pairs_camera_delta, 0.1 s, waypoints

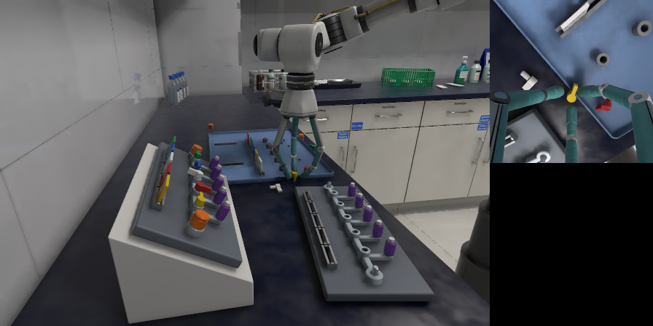R 123 24 729, 2 92 39, 88 -20 43, 24, tips 0 -18 200, 16 9 199, -16 9 200. Base. Camera 326, -2 -92 -38

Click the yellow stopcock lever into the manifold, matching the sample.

position x=+0 y=+0 z=+0 rotation rx=-0.1 ry=+0.4 rz=+0.0 grip=-8 thumb thumb_x=+0 thumb_y=+5 thumb_z=+0 index index_x=-3 index_y=-2 index_z=+1 middle middle_x=+5 middle_y=-3 middle_z=+0 | base forward=+0 left=+0 turn_left=+0.0
